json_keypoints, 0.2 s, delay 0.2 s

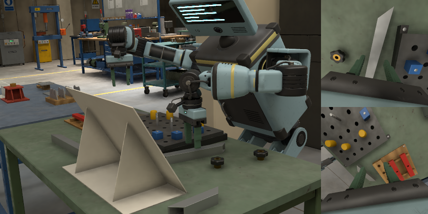R 532 -260 198, 0 0 -100, 94 -34 0, 51. L 550 254 55, 0 0 -100, -19 -98 0, 54. Base. Camera 1330 1235 465, -54 -81 -22, -82 56 -5
{"right": {"points": [531.6, -260.6, 318.1, 498.1, -248.0, 198.1, 565.2, -272.4, 198.1]}, "left": {"points": [550.1, 253.5, 175.4, 543.1, 217.5, 55.3, 557.5, 290.1, 55.5]}, "base": [0.0, 0.0, 0.000]}

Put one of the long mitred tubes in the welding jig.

{"right": {"points": [531.2, -284.1, 333.3, 494.9, -281.1, 213.5, 566.1, -287.2, 213.1]}, "left": {"points": [549.3, 254.2, 145.1, 542.3, 216.6, 25.0, 557.2, 292.2, 25.1]}}
